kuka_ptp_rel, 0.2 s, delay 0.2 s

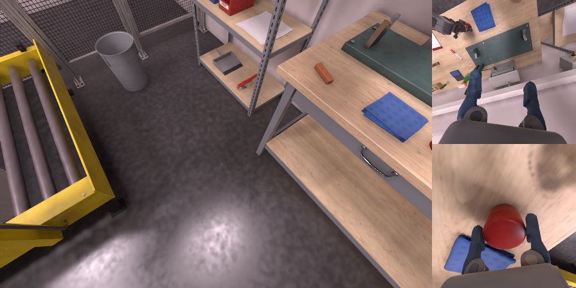R joints 85 19 27 85 25 1 -11, 342 -223 933, 0 0 -100, -18 -98 0, 71. L joints 169 -15 15 65 50 -106 -31, 352 108 1555, 0 0 -100, 0 100 0, 72. Torso joints 741. Base. Camera -386 -460 1436, 0 45 -90, 100 -1 -1

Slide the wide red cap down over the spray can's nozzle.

R: PTP_REL {A1 3.68, A2 1.30, A3 -0.11, A4 3.92, A5 1.15, A6 0.08, A7 0.42}
R: GRIP(62.0)
L: PTP_REL {A1 -0.05, A2 -0.01, A3 0.00, A4 -0.06, A5 -0.01, A6 0.01, A7 0.02}
